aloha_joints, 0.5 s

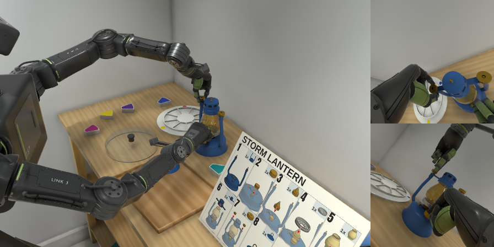R joints 62 -2 -78 54 -154 3 -146, 617 219 68, 42 56 -72, 43 57 70, 0, tips 21 44 81, 17 48 125, 6 44 74, -10 40 66, -22 38 60. L joints 103 40 -100 77 64 -84 82, 623 315 186, 0 0 -100, -72 -69 0, 9, tips 15 -30 124, 16 -64 125, 7 -45 63, -10 -43 56, -22 -42 50. Torso joints 361. Base. Camera 482 -962 870, 5 85 -53, 100 -7 -2
[1.804, 0.701, -1.753, 1.345, 1.113, -1.471, 1.423, 0.10, 0.015, -0.030, 0.124, 0.016, -0.064, 0.125, 0.007, -0.045, 0.063, -0.010, -0.043, 0.056, -0.022, -0.042, 0.050, 1.086, -0.038, -1.354, 0.948, -2.684, 0.057, -2.546, 0.00, 0.021, 0.044, 0.081, 0.017, 0.048, 0.125, 0.006, 0.044, 0.074, -0.010, 0.040, 0.066, -0.022, 0.038, 0.060, 0.361, 0.000, 0.000, 0.000]

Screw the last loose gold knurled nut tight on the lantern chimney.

[1.802, 0.699, -1.753, 1.338, 1.114, -1.469, 1.419, 0.17, 0.015, -0.025, 0.124, 0.016, -0.069, 0.125, 0.007, -0.045, 0.066, -0.010, -0.042, 0.059, -0.022, -0.041, 0.052, 1.079, -0.049, -1.374, 0.911, -2.680, 0.049, -2.547, 0.00, 0.021, 0.044, 0.081, 0.019, 0.036, 0.119, 0.006, 0.044, 0.074, -0.010, 0.040, 0.067, -0.022, 0.039, 0.060, 0.361, 0.000, 0.000, 0.000]
